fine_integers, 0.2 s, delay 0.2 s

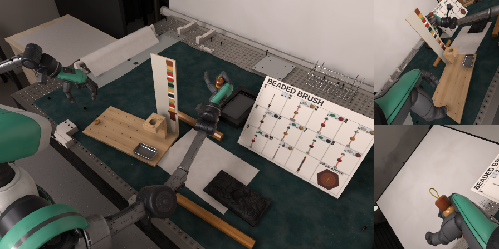R 841 -98 1096, 53 79 33, 68 -62 39, 18, tips 16 8 124, 20 42 64, 6 40 65, -14 38 64, -19 22 70. L 447 220 1034, 0 0 -100, -89 46 0, 56, tips 15 -11 124, 24 -82 125, 6 -82 125, -10 -40 66, -21 -39 59. Base. Camera 116 -598 1706, 52 47 -72, 66 -75 -1
84071,-9753,109559,-12215,-10385,-21633,1773,1566,839,12403,2041,4215,6399,564,4007,6477,-1366,3777,6356,-1913,2164,6975,44708,21988,103358,-16350,26819,4,5576,1478,-1139,12430,2398,-8238,12532,630,-8192,12510,-969,-3991,6627,-2140,-3928,5945,0,0,0

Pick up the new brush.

84076,-9753,109556,-12206,-10401,-21643,1428,1523,1181,12434,2117,4211,6272,543,4082,6361,-1376,3705,6335,-1568,2303,6978,44720,21985,103354,-16349,26818,6,5551,1453,-1159,12450,2394,-8243,12529,668,-8171,12535,-1043,-4031,6560,-2107,-3952,5949,2,9,3
